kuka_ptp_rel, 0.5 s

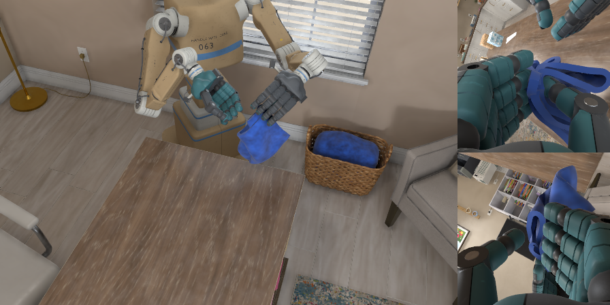R joints 44 35 125 37 -94 -98, 650 -210 1054, 84 24 -49, -47 77 -43, 26, tips 0 -27 180, 43 25 183, 14 25 183, -14 25 183, -43 25 183. L joints 76 11 58 71 -83 -10, 732 -99 1082, 18 -89 -43, -63 23 -74, 6, tips 0 21 180, 43 -11 183, 14 -11 183, -14 -11 183, -43 -11 183. Torso joints 366. Camera 1728 -751 2145, -61 31 -73, 45 89 0

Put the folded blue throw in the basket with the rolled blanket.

R: PTP_REL {A1 -1.42, A2 2.91, A3 -6.05, A4 9.75, A5 10.12, A6 -15.09}
R: GRIP(13.9)
R: SET_thumb({thumb_x 0.0, thumb_y 7.8, thumb_z -1.0})
R: SET_index({index_x 0.0, index_y -4.6, index_z 0.0})
R: SET_middle({middle_x 0.0, middle_y -4.6, middle_z 0.0})
R: SET_ring({ring_x 0.0, ring_y -4.6, ring_z 0.0})
R: SET_little({little_x 0.0, little_y -4.6, little_z 0.0})
L: PTP_REL {A1 -0.02, A2 0.01, A3 0.05, A4 0.01, A5 -0.01, A6 0.02}
L: GRIP(0.5)
